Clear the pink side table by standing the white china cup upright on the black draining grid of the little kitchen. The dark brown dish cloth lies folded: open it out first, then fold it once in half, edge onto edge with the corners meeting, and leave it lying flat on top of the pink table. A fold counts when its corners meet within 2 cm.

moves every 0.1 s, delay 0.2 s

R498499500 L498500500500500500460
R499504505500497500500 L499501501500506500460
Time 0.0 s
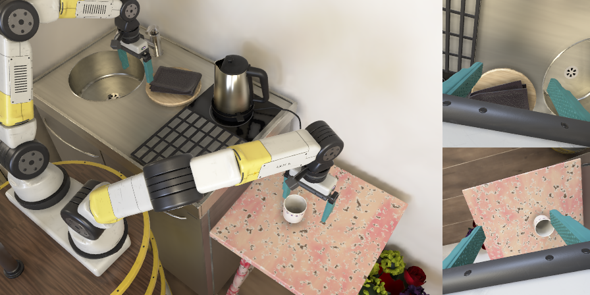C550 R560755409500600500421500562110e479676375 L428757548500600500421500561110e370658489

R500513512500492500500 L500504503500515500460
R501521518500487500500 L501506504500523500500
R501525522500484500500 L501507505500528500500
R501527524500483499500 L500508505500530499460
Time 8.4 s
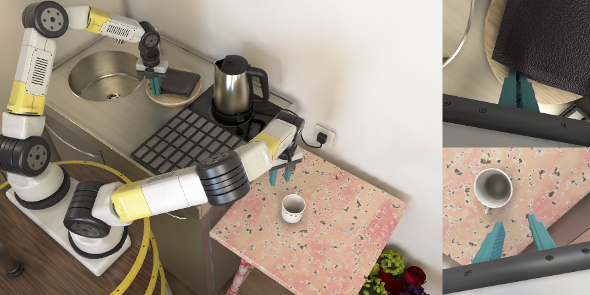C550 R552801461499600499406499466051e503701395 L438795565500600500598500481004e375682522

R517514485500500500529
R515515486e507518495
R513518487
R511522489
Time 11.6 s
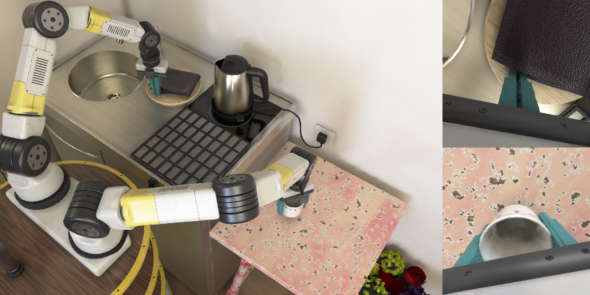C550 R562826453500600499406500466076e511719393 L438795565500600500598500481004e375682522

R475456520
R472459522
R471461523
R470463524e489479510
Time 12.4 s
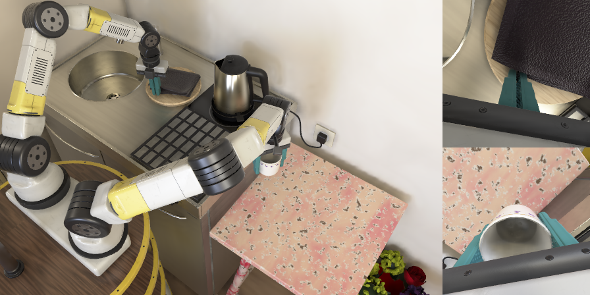C550 R539790472500600499406500466076e500694398 L438795565500600500598500481004e375682522

R459491532e494493522 L499497499
R459495533e496496524 L498487498
R459497533e496498526 L498475496
R459499533e496500527 L497469494
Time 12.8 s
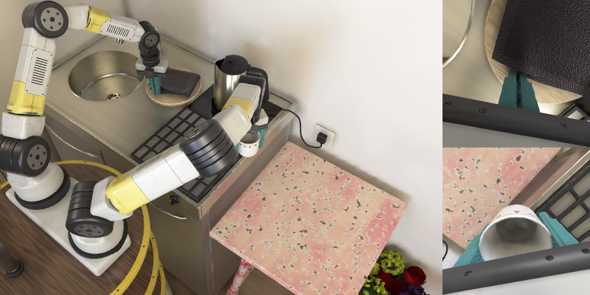C550 R522784486500600499406500466076e495688406 L438794564500600500598500481004e375682521

R459500532e496502528 L497467492
R463504529e498504528 L496463489
R469510525e499507526 L495460485
R479515516e502510520 L494458482
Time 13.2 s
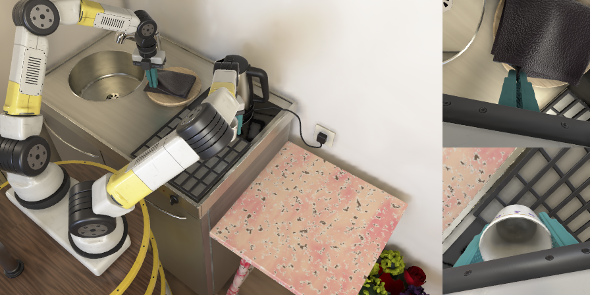C550 R504784501500600499406500466076e493687418 L437781562500600500598500481004e372676516

R489518508e504511513 L494459482
R495515503e504509508 L494466484
R498510500e503507505 L496475488
R500504499e502504502 L497486494
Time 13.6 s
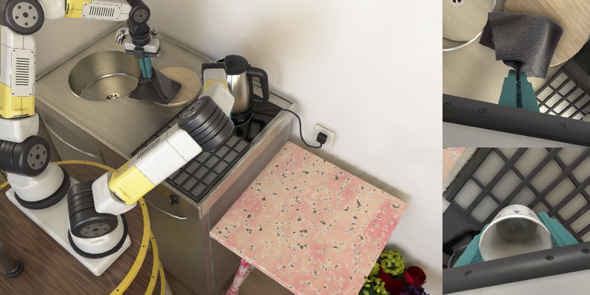C550 R497792508499600499406499466076e493690426 L435763555500600500598500481004e367667506

Re501503502
hold
hold
hold
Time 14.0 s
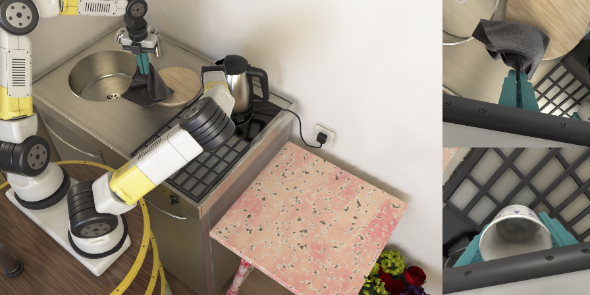C550 R497794508500600499406499466076e494691427 L434758552500600500598500481004e365664503

hold
L500499499
R500500499
hold
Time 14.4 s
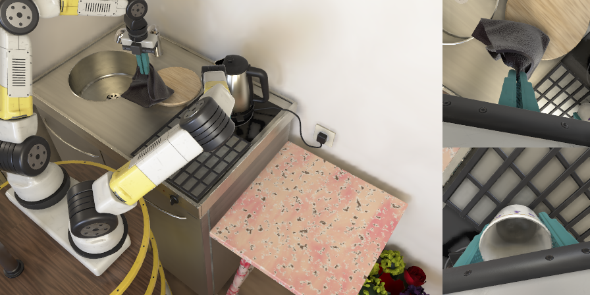C550 R497794508500600499406499466076e494691427 L434758552500600500598500481004e365664503

hold
R499500499500500500528 L498486490500497500500
L497471481500495500500
L496461476500494500500
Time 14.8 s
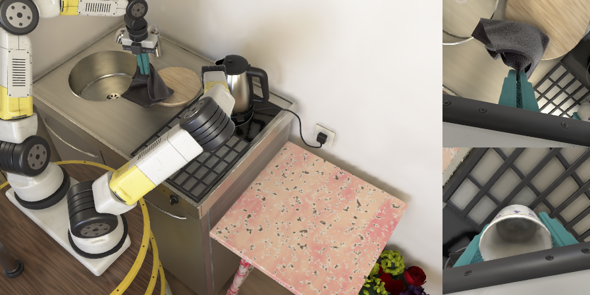C550 R497794508500600499406499466076e494691427 L434757552500600499598500482004e365664503

R499498499 L496457473500492500500
R500482499 L496455472500491500500
R500465499 L496455472500492500500
R500454498e490484491 L495455472500492500500
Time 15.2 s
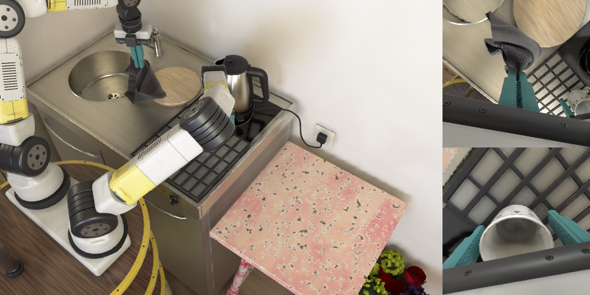C550 R497793508499600499406499466104e494691427 L433740541500600500600500492004e362658492

R502451495501500500460e491485487 L496456472499491500500
R513460485504498502460 L498457472499491500500
R524473473506495504460 L500457470499491500500
R530485466508494505500 L506460467500489500500
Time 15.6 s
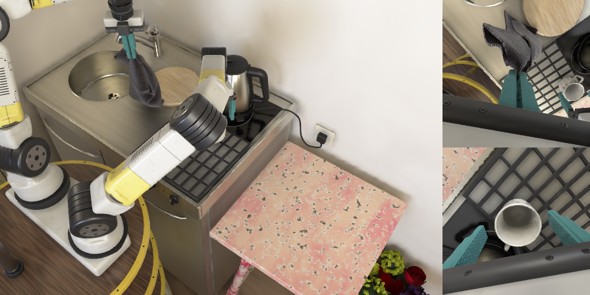C550 R498773506499600501406500465104e489684422 L431720529501600500600499506004e358653480

R532493464509493506500 L512464465499488499500
R533496463509493506460e512514454 L520471463499487498500
R533496463509493506474e512518456 L526478463498486497500
R532495463509493505500e511520459 L532485463498486497500
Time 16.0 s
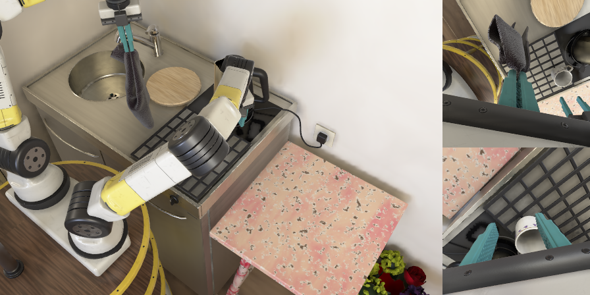C550 R512767491491599513410497456064e490682402 L435703514502600500597498523004e357652474

R532494463509493505500 L535490464498485496500
R532495463509493506500 L538495465498485496500
R532495463509493506500 L539498467498485496500
R531496462509493506500 L540500468498485495500
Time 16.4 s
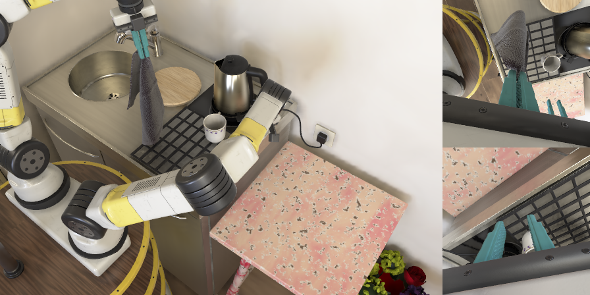C550 R527765474480595526416497446038e495690383 L450697497507600498590495544004e363652475

R529496461510493507500 L540500467498486495500
R526497460511493508500e513536482 L540500467498486495500
R523499459511493508500e513538487 L540500468498485495500
R517501459512493510500 L539499468498485495500
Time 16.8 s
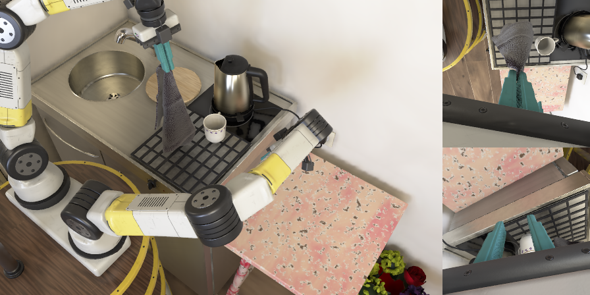C550 R541763457467587537422498437038e499702372 L469697482513599498578491562004e374654477

R510503461512493511500 L539499468498485496500
R504506464511493512500 L540501468498486496500
R500507467511494512500 L540503470499486496500
R497506472509495510500 L539508473499487496500
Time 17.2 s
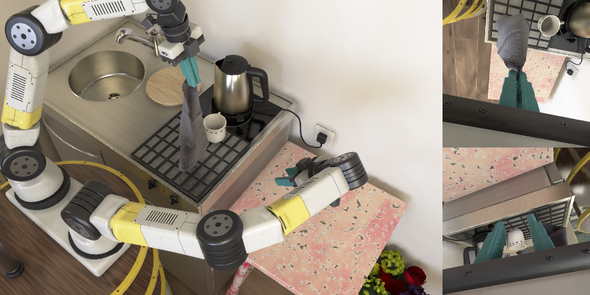C550 R548764439450572548430499429038e503718365 L488697468519598499561489579004e389658475

R497504478507496507500 L538514475498489497500
R497501489504497504500 L534519481498491498500
R498500497 L531523486499493499500
L528526490499494500500
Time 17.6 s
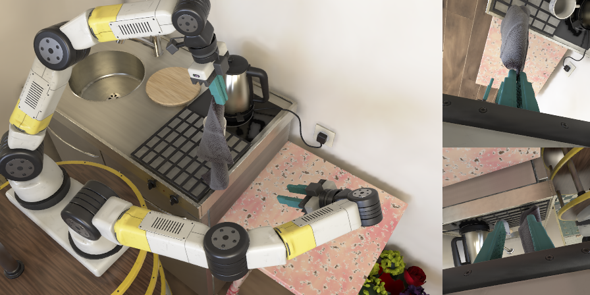C550 R548767427438558553435500424038e506730364 L506702456523597500545489589004e405664469

L526529493499495501500
L524531494499496501500
L523531495499496501500
L521528496499497501500
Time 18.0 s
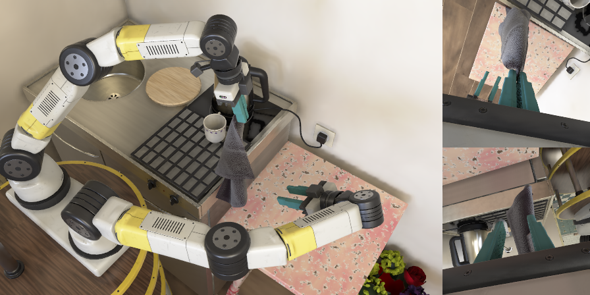C550 R548767427437557553436500424038e506731365 L519715452522598501537491592004e419673464

L517523497499498500500
L508512498
hold
hold
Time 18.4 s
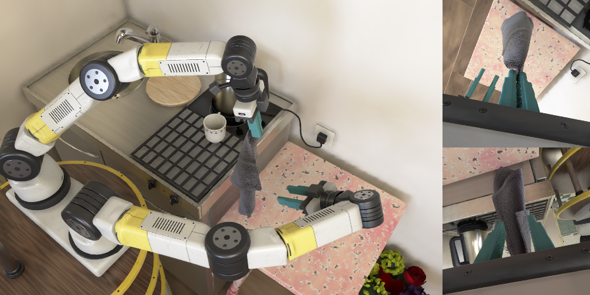C550 R548767427437557553436500424038e506731365 L528727450520598500534493594004e429683461

L498499500500499500500
hold
hold
hold
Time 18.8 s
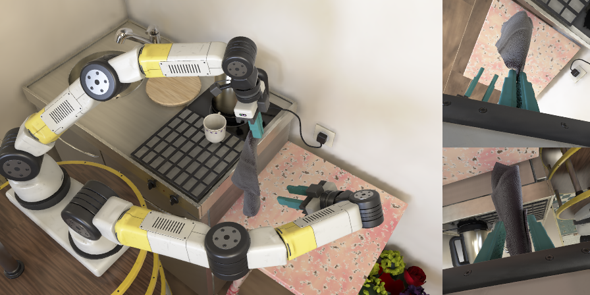C550 R548767427437557553436500424038e506731365 L529726450521598500533493594004e430683461

hold
R497498501 L496499500
hold
hold
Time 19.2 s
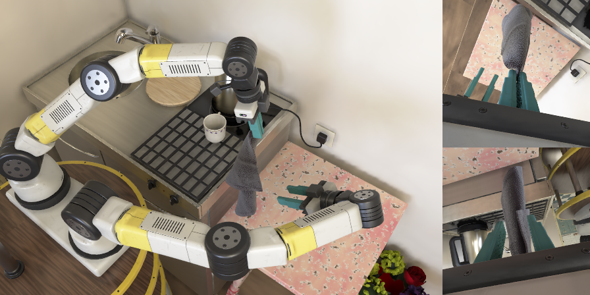C550 R548767427437557553436500424038e506731365 L529727450521598500533493594004e430683461

hold
hold
hold
hold
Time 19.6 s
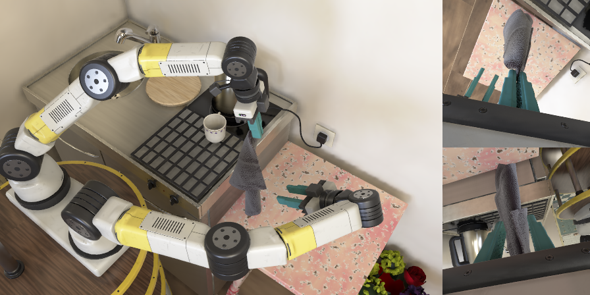C550 R548767428437557553436500424038e506730365 L528726450521598500533493594004e429683461

hold
hold
hold
hold
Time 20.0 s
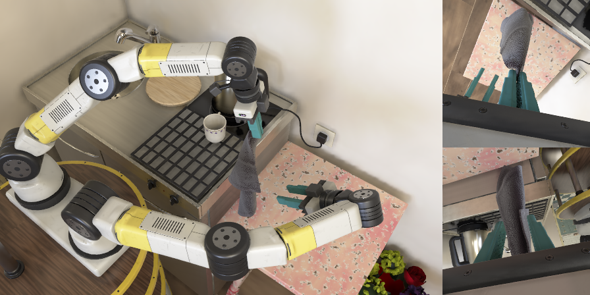C550 R548767428437557553436500424038e506730365 L528726450521598500533493594004e429683461

hold
hold
hold
hold
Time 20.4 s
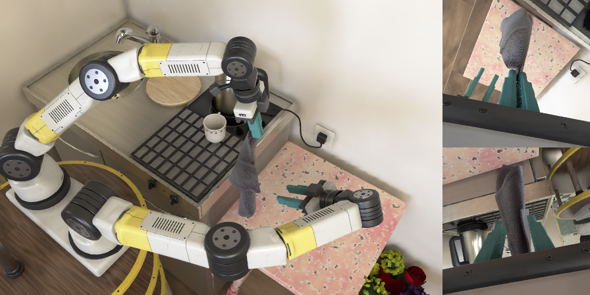C550 R548767428437557553436500424038e506730365 L528726450521598500533493594004e429683461

hold
hold
hold
hold
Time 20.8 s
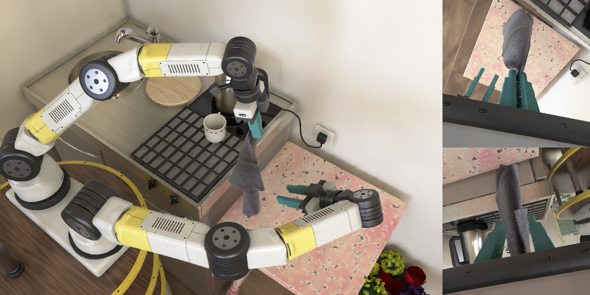C550 R548767428437557553436500424038e506730365 L528726450521598500533493594004e429683461

hold
hold
hold
hold
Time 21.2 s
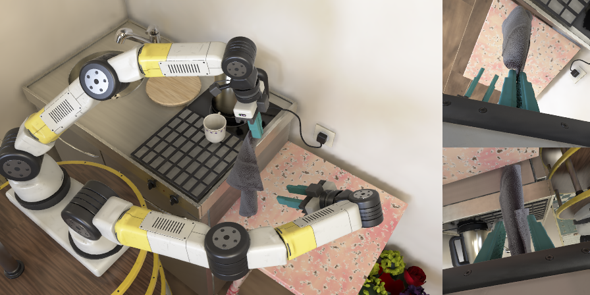C550 R548767428437557553436500424038e506730365 L528726450521598500533493594004e429683461

hold
hold
hold
hold
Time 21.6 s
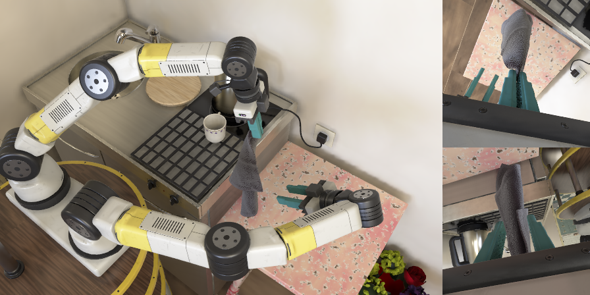C550 R548767428437557553436500424038e506730365 L528726450521598500533493594004e429683461

hold
hold
hold
hold
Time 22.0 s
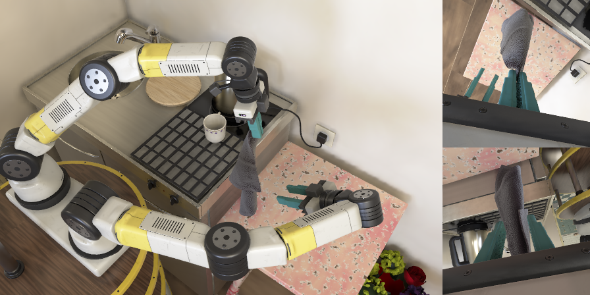C550 R548767428437557553436500424038e506730365 L528726450521598500533493594004e429683461

hold
hold
hold
hold
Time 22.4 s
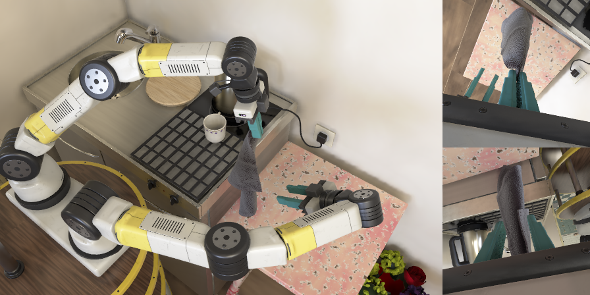C550 R548767428437557553436500424038e506730365 L528726450521598500533493594004e429683461

hold
hold
hold
hold
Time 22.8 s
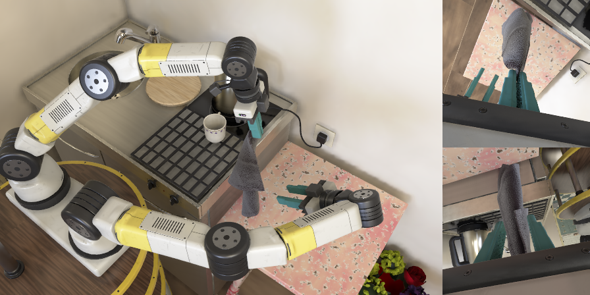C550 R548767428437557553436500424038e506730365 L528726450521598500533493594004e429683461

hold
hold
hold
hold
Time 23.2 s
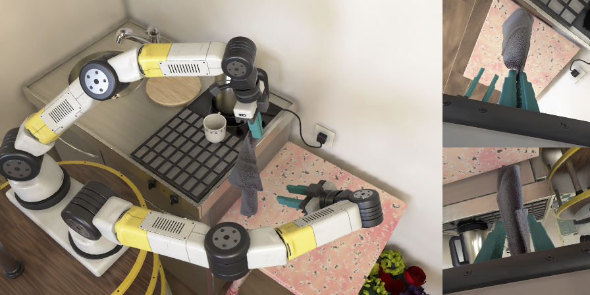C550 R548767428437557553436500424038e506730365 L528726450521598500533493594004e429683461

hold
hold
hold
hold
